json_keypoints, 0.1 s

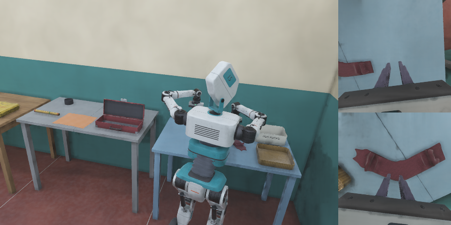R 576 -55 879, 8 -5 -100, 50 87 -1, 30. L 499 296 942, 0 0 -100, -17 99 0, 30. Base. Camera -1425 -405 1895, 82 41 -40, 47 -88 5
{"right": {"points": [566.0, -48.1, 998.3, 563.5, -76.4, 879.0, 588.4, -32.9, 878.7]}, "left": {"points": [499.6, 296.5, 1062.2, 495.3, 320.9, 942.1, 503.7, 271.8, 942.2]}, "base": [0.0, 0.0, 0.000]}

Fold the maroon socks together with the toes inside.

{"right": {"points": [565.7, -47.1, 970.8, 558.3, -84.0, 851.6, 593.1, -23.2, 851.2]}, "left": {"points": [499.7, 296.4, 1062.1, 495.4, 320.8, 942.0, 503.8, 271.6, 942.1]}}
